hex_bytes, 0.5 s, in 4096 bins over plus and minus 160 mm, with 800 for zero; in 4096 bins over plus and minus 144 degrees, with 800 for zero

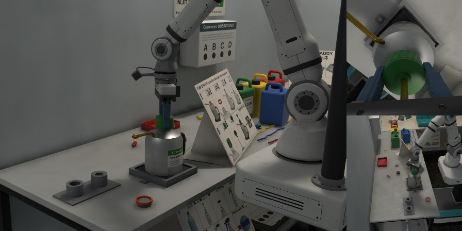R -19 372 1307, 0 100 0, -19 0 98, 55. Base. Camera 1309, 1 26 97, 100 -2 0

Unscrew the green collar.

8008057ED7FD8014AD975800800800
